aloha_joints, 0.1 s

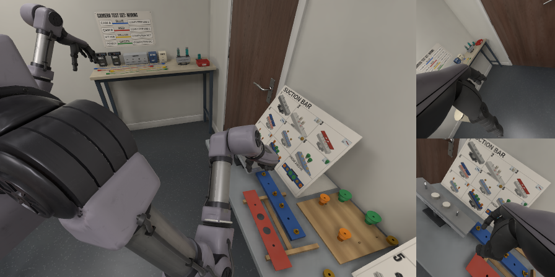R joints 0 24 122 1 -90 51, 456 -404 121, 9 10 -99, 75 -66 1, 21, tips 15 21 124, 23 72 125, 5 44 74, -11 41 66, -27 38 59. L joints 48 28 98 29 -108 4, 593 425 346, 0 0 -100, -100 0 0, 96, tips 15 12 123, 26 -105 124, 5 -106 125, -16 -106 122, -40 -102 103. Torso joints 516. Base. Camera -51 -409 623, 74 27 -62, 35 -94 1
[0.845, 0.488, 1.711, 0.507, -1.893, 0.070, 1.00, 0.015, 0.012, 0.123, 0.026, -0.105, 0.124, 0.005, -0.106, 0.125, -0.016, -0.106, 0.122, -0.040, -0.102, 0.103, 0.001, 0.414, 2.121, 0.020, -1.571, 0.895, 0.22, 0.015, 0.021, 0.124, 0.023, 0.072, 0.125, 0.005, 0.044, 0.074, -0.011, 0.041, 0.066, -0.027, 0.038, 0.059, 0.516, 0.000, 0.000, 0.000]

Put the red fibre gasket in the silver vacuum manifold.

[0.845, 0.487, 1.711, 0.505, -1.893, 0.069, 1.00, 0.015, 0.012, 0.123, 0.026, -0.105, 0.124, 0.005, -0.106, 0.125, -0.016, -0.106, 0.122, -0.040, -0.102, 0.103, -0.158, 0.523, 2.183, 0.021, -1.553, 1.050, 0.22, 0.015, 0.021, 0.124, 0.023, 0.071, 0.125, 0.005, 0.043, 0.073, -0.012, 0.041, 0.066, -0.027, 0.038, 0.059, 0.516, 0.000, 0.000, 0.000]
